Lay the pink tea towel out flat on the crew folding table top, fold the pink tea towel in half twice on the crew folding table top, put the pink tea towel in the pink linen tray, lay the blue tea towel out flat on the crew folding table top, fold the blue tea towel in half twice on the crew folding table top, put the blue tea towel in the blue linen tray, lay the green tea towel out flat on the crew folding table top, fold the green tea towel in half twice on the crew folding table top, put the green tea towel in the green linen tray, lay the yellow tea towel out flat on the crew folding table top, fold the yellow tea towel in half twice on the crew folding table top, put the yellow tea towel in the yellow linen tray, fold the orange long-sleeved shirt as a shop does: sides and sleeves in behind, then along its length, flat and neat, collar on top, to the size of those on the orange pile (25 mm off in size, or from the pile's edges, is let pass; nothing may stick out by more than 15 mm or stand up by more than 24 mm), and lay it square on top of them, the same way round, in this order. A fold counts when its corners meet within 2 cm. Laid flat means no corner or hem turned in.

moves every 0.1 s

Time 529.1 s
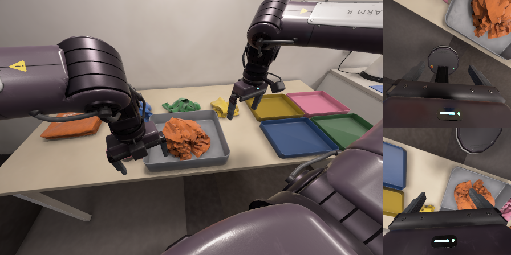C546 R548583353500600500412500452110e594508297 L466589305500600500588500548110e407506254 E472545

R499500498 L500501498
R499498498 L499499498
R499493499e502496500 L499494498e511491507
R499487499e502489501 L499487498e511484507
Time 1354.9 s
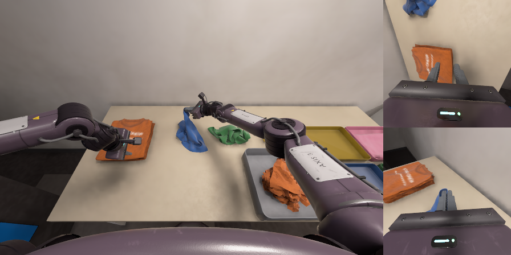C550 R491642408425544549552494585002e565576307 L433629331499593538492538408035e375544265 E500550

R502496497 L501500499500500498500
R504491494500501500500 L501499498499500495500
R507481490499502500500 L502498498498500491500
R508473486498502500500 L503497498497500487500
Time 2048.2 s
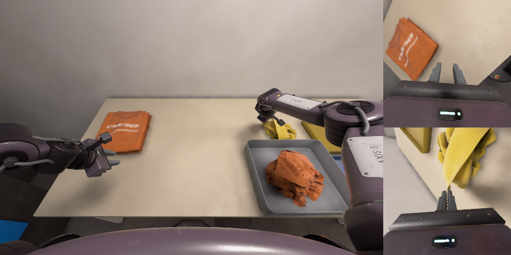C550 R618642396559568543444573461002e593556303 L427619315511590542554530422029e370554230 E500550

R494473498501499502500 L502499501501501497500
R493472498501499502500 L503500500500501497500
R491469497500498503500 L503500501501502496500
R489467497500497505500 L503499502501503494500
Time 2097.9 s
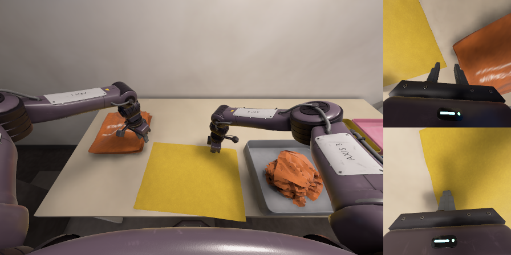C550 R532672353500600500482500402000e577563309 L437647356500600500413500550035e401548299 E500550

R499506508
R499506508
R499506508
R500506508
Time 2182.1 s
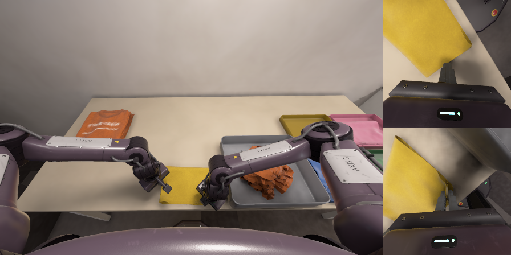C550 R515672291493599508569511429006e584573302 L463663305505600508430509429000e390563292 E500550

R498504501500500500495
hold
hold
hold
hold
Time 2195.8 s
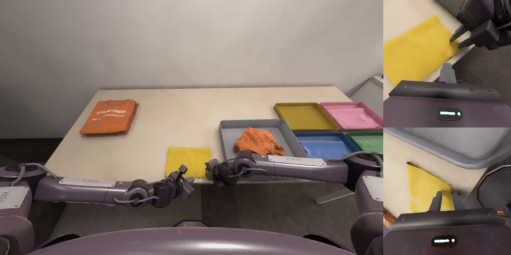C550 R520669321481590539540544420027e604580284 L500661309547574548571500430000e388587278 E500550

R499503499489500494500e488497515
R499502499489500494500
R499502500492500496500
R499501500496501498500
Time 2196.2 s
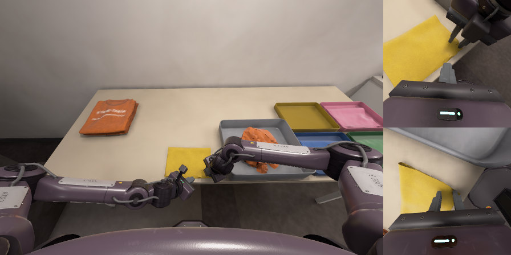C550 R521669321488597523543526414027e597580291 L500661309547574548571500430000e389586278 E500550

R499501499498500498500
hold
R499501500500500500500
hold
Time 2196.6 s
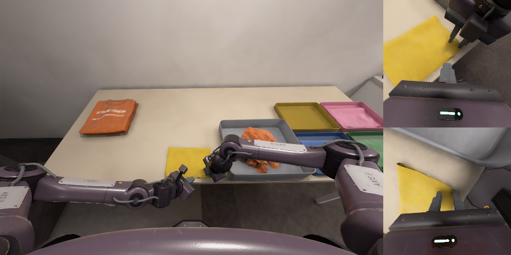C550 R521669322490597522543524413027e596580292 L500661309547574548571500430000e389586278 E500550

hold
R499501499500499499500
R499500499499498499504
R499500498498495499500
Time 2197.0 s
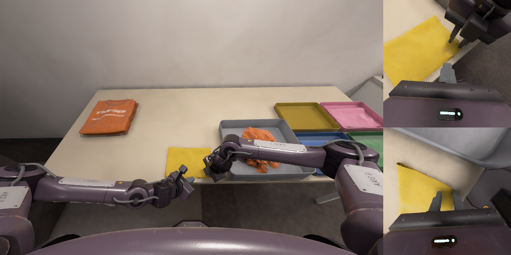C550 R521669322490597521544524413027e595580292 L500661309547574548571500430000e388586278 E500550

R499499498497493498507
R499499498496493497500
R498499498495494497504
R498500498494496496500
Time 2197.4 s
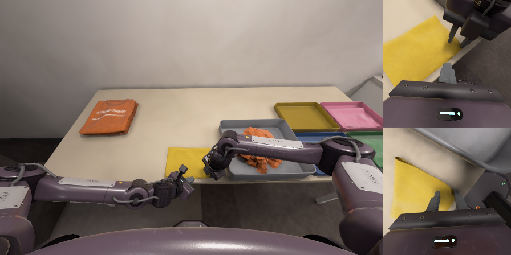C550 R521669321491599514554516417035e593579294 L500661309547574548571500430000e388586278 E500550

R499501499493497495500
R499502499492499495500e491494508
R499502499493500495500e491492509
R499502498495500496500e495492506
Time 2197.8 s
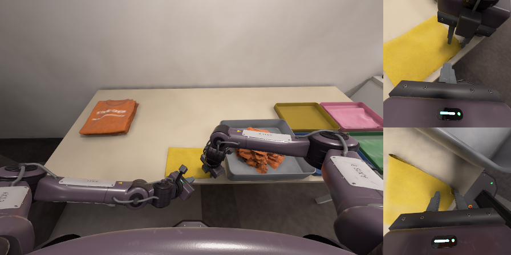C550 R521669321498600503556503417035e586577299 L500661309547574548571500430000e389586278 E500550

R499502499497500498500e500493503
hold
hold
R499500499
hold
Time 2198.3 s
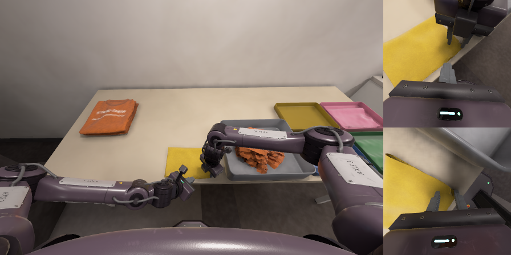C550 R521670320500600500556500417035e584576301 L500661309547574548571500430000e389586278 E500550

R499501499500500499495
hold
R499500499500500500500
hold
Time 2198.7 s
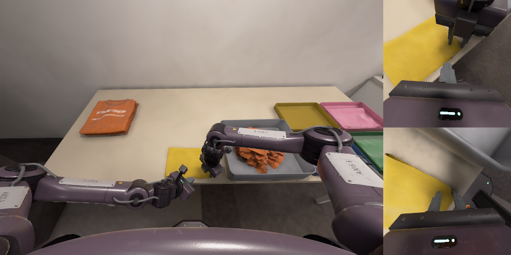C550 R521670320501600500556500417030e584576301 L500661309547574548571500430000e389586278 E500550

R499501500500500500494
R499501499
R499501498500500500494
hold
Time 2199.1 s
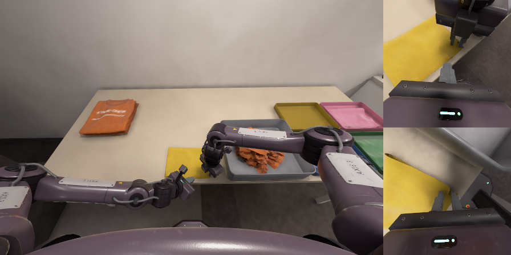C550 R521670320500600500556500417018e584576301 L500661309547574548571500430000e389586278 E500550

R500501498500500500494
hold
R500501498500500500496
R500501497
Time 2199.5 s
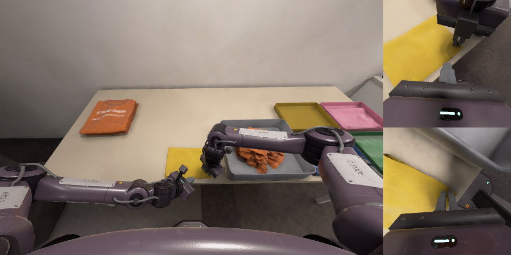C550 R521670320500600500556500417006e585576301 L500661309547574548571500430000e389586278 E500550

R500501497500500500495
R500501497
hold
R501501498
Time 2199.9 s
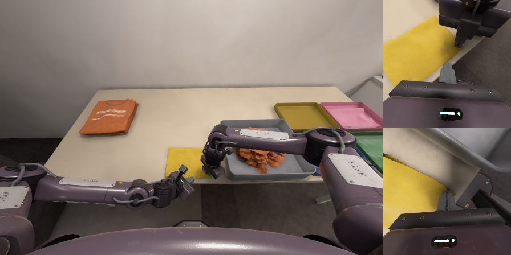C550 R521670319500600500556500417002e585576300 L500661309547574548571500430000e389586278 E500550

R501500498
hold
hold
R499501499
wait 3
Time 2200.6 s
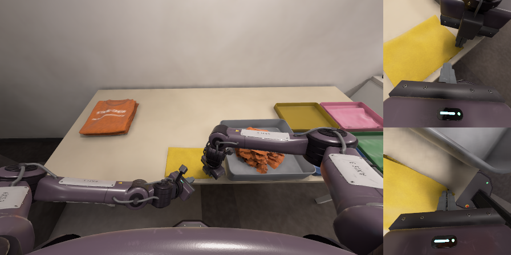C550 R522670318500600500556500417002e586576300 L500661309547574548571500430000e389586278 E500550

R499500500501501500500
R498499500503501501500
R498498500506502503500
R498496500508504505500
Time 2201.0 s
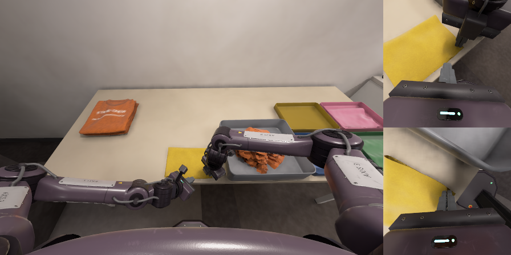C550 R522669319497600506554507416002e588576299 L500661309547574548571500430000e389586278 E500550

R498495500509505506500
R498495500510504506500
R497496500511504506500
R497496501511503506500
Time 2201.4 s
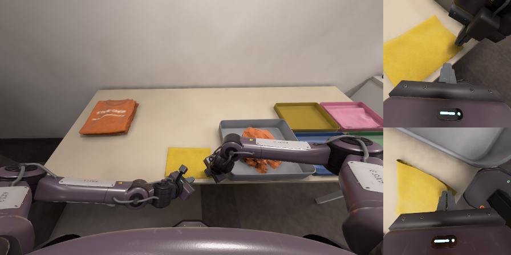C550 R521667319488597522547525415002e596576293 L500661309547574548571500430000e389586278 E500550

R497496502511502506500
R496496502511501506500
R496496502511500506500
R496496502511500506500
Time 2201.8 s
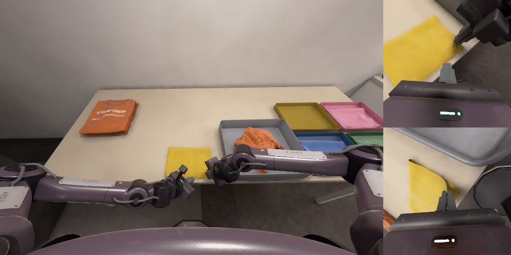C550 R520665320481592535544540419002e603576287 L500661309547574548571500430000e389586278 E500550

R496496502512500506500
R496495502512500506500
R495495502511500507500
R495495503512500507500e514493485
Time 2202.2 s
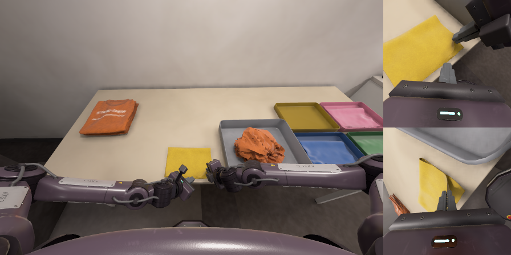C550 R519663322472581552538559429002e609576280 L500661309547574548571500430000e388586278 E500550

R494495504512500506500
R494496505512500506500
R494497506512500507500
R494497506512500506500
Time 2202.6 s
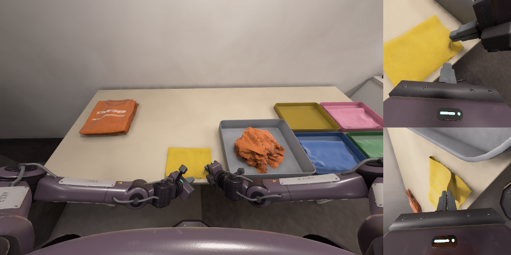C550 R517661324465568565532573440002e610578278 L500661309547574548571500430000e388586278 E500550

R493497506512500506500
R492498507512500506500
R493498506512500506500
R494497505511500506500
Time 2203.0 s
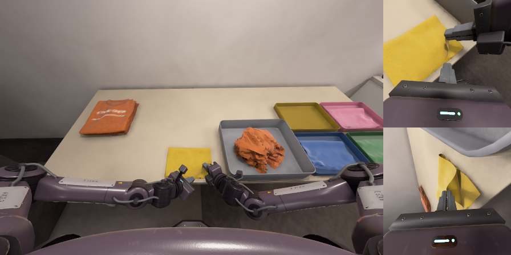C550 R514660327460553575525585454002e606584278 L500661309547574548571500430000e388586278 E500550

R496498503507500504500
R497500501504500502500
R498500500503500501500
R498501500
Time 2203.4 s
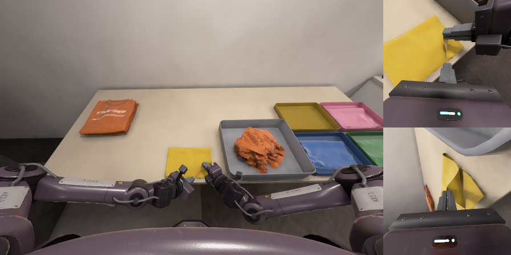C550 R513659328458547578523588459002e605587278 L500661309547574548571500430000e388586278 E500550

hold
hold
R498501499501500501500
R497501500502500501500
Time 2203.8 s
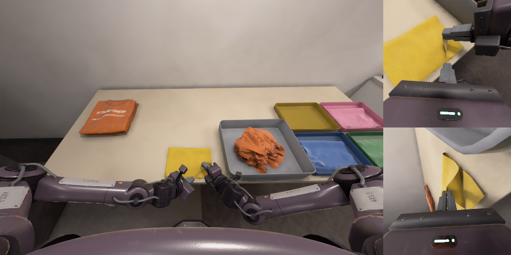C550 R513659328458546578522589460002e604587278 L500661309547574548571500430000e388586278 E500550

R496502501504500502500
R496502501505500503500
R499503498e504505490
R503503495e509501487
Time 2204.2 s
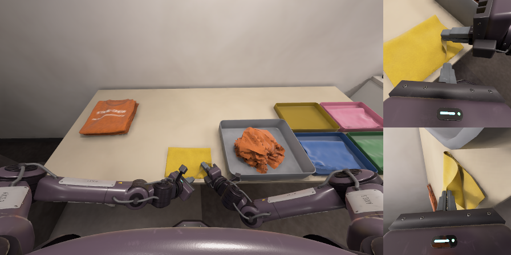C550 R513660328457541580519591464002e603590277 L500661309547574548571500430000e389586278 E500550

R507503491499500499500
R508502490497500498500
R508503489495500497500
R508503490495501497500
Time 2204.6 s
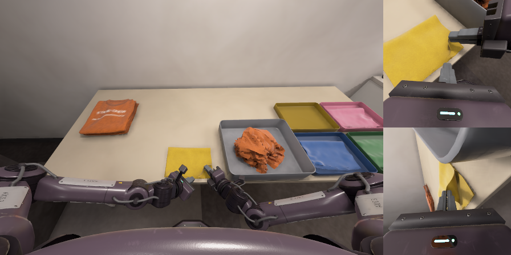C550 R517661324458547578522588459002e606589274 L500661309547574548571500430000e388586278 E500550

R508504490495500497500
R507505491494500497500
R506508492494500497500
R505510492494500496500
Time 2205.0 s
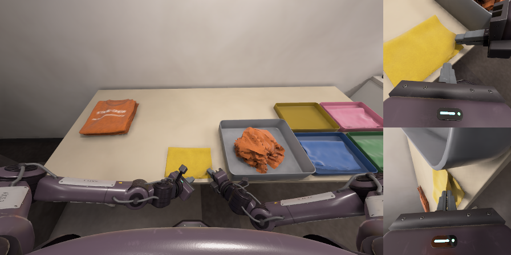C550 R520663321461555574526583451002e609585272 L500661309547574548571500430000e388586278 E500550

R505510492494500496500
R504508494494500497500
R503507495495500497500
R501506496497500498500
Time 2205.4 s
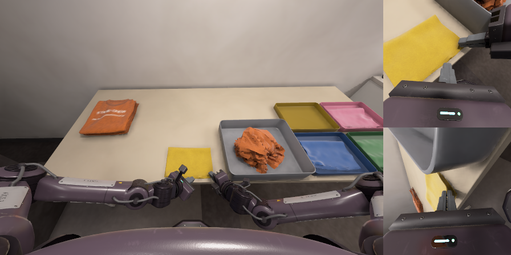C550 R522666318463562569530578445002e611583272 L500661309547574548571500430000e388586278 E500550

R500505497498500499500
R500503498498500499500
hold
hold
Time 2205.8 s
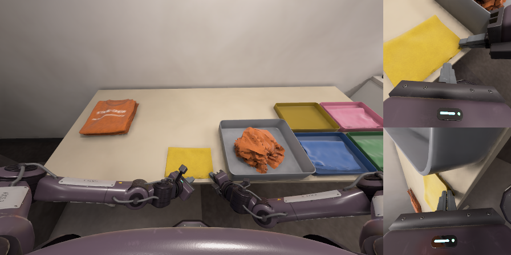C550 R522667318464564568530577443002e611583272 L500661309547574548571500430000e388586278 E500550

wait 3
R499500498500500500515
R499499498500500500507
R500498497
R501498496
